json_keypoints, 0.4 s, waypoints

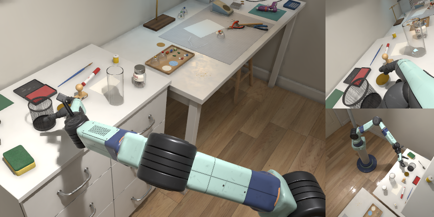R 526 619 905, 51 73 -45, 82 -58 0, 96, tips 15 -12 123, 23 104 125, 7 106 126, -10 41 66, -21 39 60. Camera -394 440 1662, 75 -15 -64, -16 -99 5
{"arm": {"points": [464.0, 531.0, 959.6, 478.2, 651.9, 905.3, 573.0, 585.2, 905.3], "thumb": [14.8, -11.9, 123.1], "index": [23.3, 103.9, 124.9], "middle": [6.7, 106.1, 125.6], "ring": [-10.0, 40.5, 65.8], "little": [-21.1, 38.8, 59.7]}}

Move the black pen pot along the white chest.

{"arm": {"points": [508.5, 592.3, 922.2, 523.0, 713.2, 868.1, 617.5, 646.4, 868.0], "thumb": [14.8, -11.9, 123.2], "index": [23.4, 105.8, 124.7], "middle": [6.6, 106.3, 125.6], "ring": [-10.0, 40.6, 65.9], "little": [-20.9, 38.7, 59.7]}}
